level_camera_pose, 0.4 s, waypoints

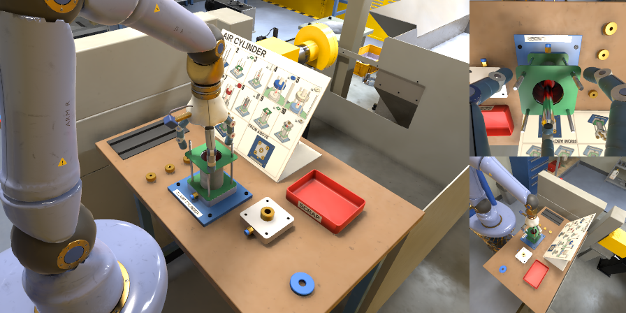R -49 499 629, 0 100 0, -19 0 98, 106, tips 0 -61 146, 53 31 147, -52 30 147. Base. Camera 646, 2 64 77, 100 -3 0
R488625407500600500481500598106t500500500i500500500m500500500 B500500500

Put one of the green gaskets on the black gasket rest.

R488625407500600500481500598119t500493500i506503499m494504499
